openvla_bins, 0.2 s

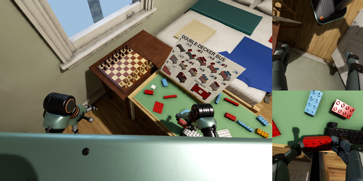R 292 199 754, 0 45 89, 83 50 -26, 57, tips 0 -38 145, 12 37 147, -12 36 147. L -252 153 619, 0 46 89, -38 82 -43, 126, tips 0 75 145, 12 -74 147, -12 -74 147. Base. Camera 862, 0 -46 -89

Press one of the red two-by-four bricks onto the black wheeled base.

144 139 118 128 108 88 86 128 128 128 128 128 128 128 128 128 128 128 128 128 128 128 255 128 128 128 128 128 128 128 128 128 128 128 128
